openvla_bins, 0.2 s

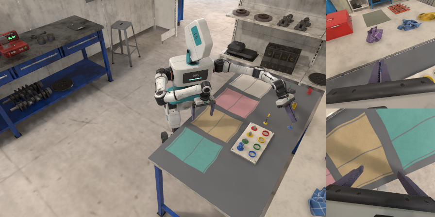R 279 53 1607, 2 74 67, -96 19 -18, 128. L 861 77 1477, 43 90 5, -81 41 -42, 6. Base. Camera 2052, -2 -74 -67

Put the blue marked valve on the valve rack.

128 128 128 128 128 128 255 97 141 113 129 139 137 7 128 128 128
